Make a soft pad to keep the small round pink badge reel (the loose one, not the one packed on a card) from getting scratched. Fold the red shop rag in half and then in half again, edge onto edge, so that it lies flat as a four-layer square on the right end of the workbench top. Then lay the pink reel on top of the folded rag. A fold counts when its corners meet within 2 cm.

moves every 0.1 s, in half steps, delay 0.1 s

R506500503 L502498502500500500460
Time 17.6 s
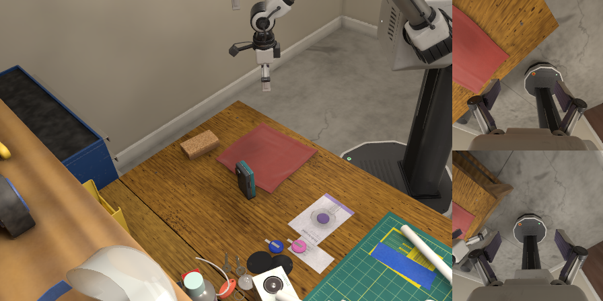C544 R493659595501600500504500600096e557641622 L511698535500600500504500600096e577599532

L517504476500488500460
L540514436502470502460
L558524402502456502460
R508500501 L566528387504450501471
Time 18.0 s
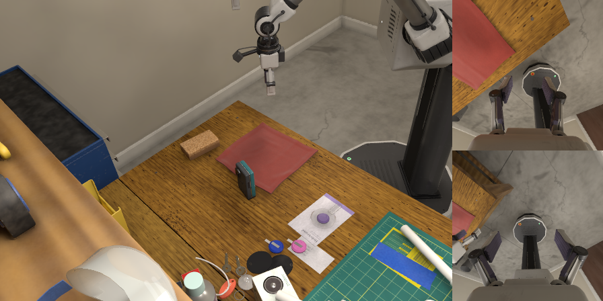C544 R493659595501600500504500600096e558640622 L515700528499600501493499600050e578598527

L564528387502448502500
L564526389502448502500
L565526391500448500500
L565526391500448500500
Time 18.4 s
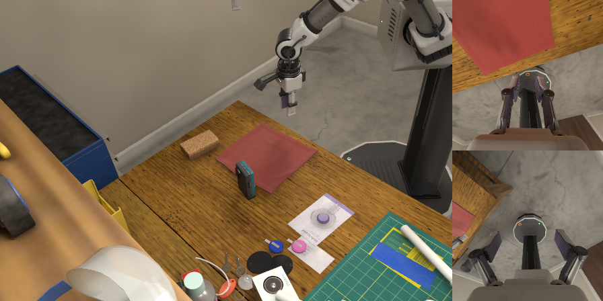C544 R493659595501600500504500600096e558641622 L527706506497600505460495592030e587599496

L564526389500448500500
L566526389500448500500
L551520413498460498500
L528512454496478499500
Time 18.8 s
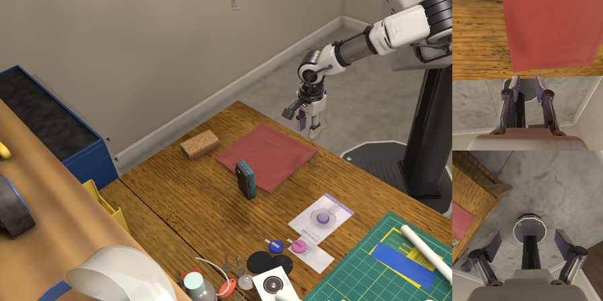C544 R493659595501600500504500600096e558641622 L539711485495600506432492573030e604615462

hold
R504502512
hold
hold
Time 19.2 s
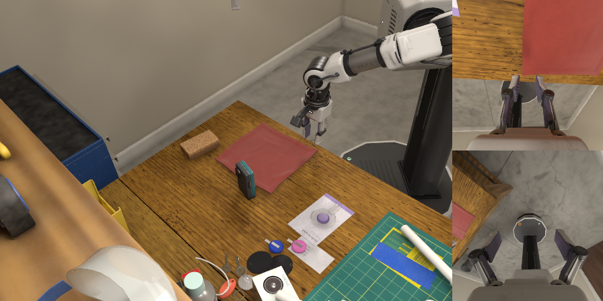C544 R493659595501600500504500600096e557641622 L541712482495600504428494569030e610622454

hold
hold
L504496503
L506496503
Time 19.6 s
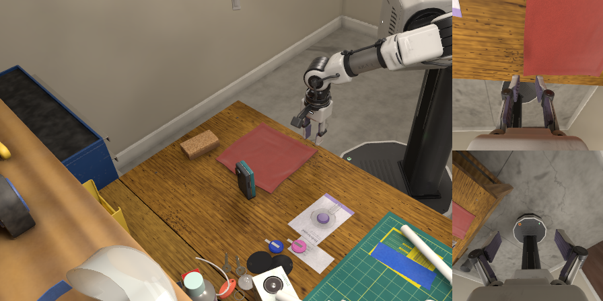C544 R493658594501600500504500600096e558640622 L541712481496600504428494569030e610623454

L506496501
hold
hold
L502498502
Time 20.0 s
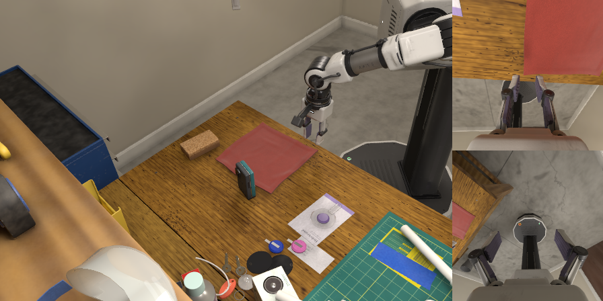C544 R493659595501600500504500600096e558641622 L541712481495600504428494569030e610623453

L502504504
L503532506
L505564507
L505576507
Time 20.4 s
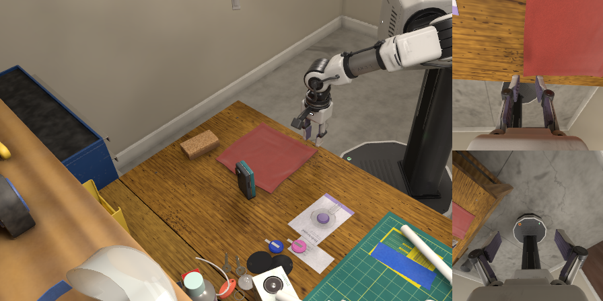C544 R493658595501600500504500600096e558640622 L541716482496600504428494569030e609624454

L505564505
L504536503
L504512503
hold
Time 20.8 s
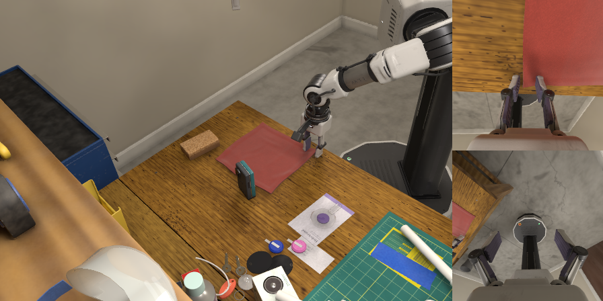C544 R493658595501600500504500600096e558640622 L542726482495600504428494569030e604628453

hold
hold
L504502501500500500469
L504500501
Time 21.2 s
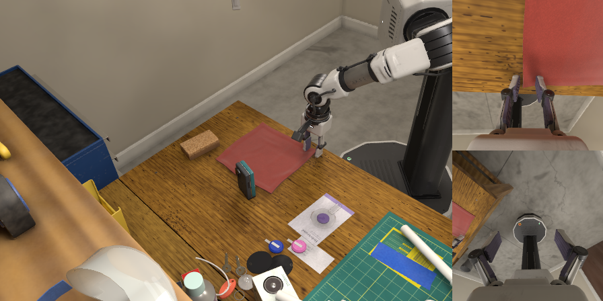C544 R493659595501600500504500600096e558640622 L542726482495600504428494569030e604628453

hold
L504500499500500498500
hold
L500498502
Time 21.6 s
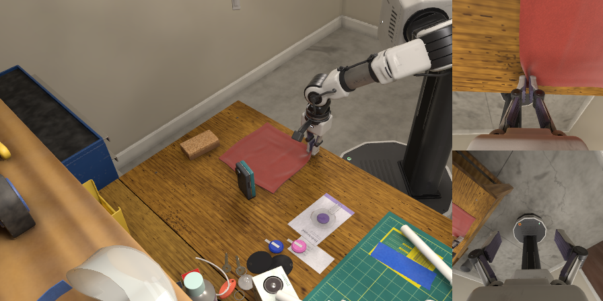C544 R493659595501600500504500600096e558640622 L542726482495600504428494569004e604628453

L493484511498500498500
L484466520
L476452529493500495500
L469446538491500491500
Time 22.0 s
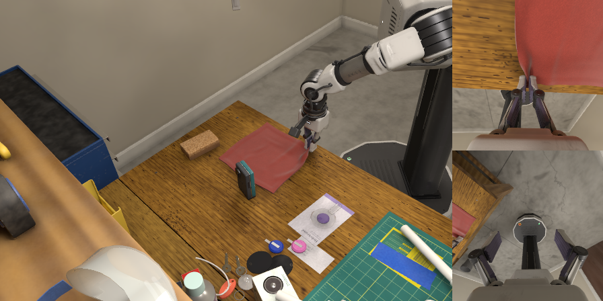C544 R493659594501600500504500600096e558640622 L539722484497600503428495569004e601623457

L461450545488500487500
L454456550488500487500
L448466553488500487500
L447474555488500485500
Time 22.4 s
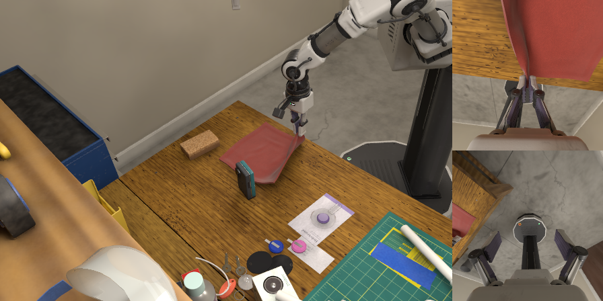C544 R493659595501600500504500600096e558640622 L531713493505600494428507569004e589608480

L447488557488500485500
L447502559486500486500
L449520557486500486500
L454530550488500487500
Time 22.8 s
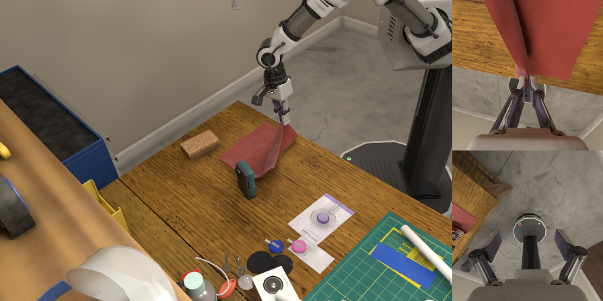C544 R493659595501600500504500600096e558640622 L521712504515598485429521568004e574605505

L472524532493500493500
hold
hold
L506496499
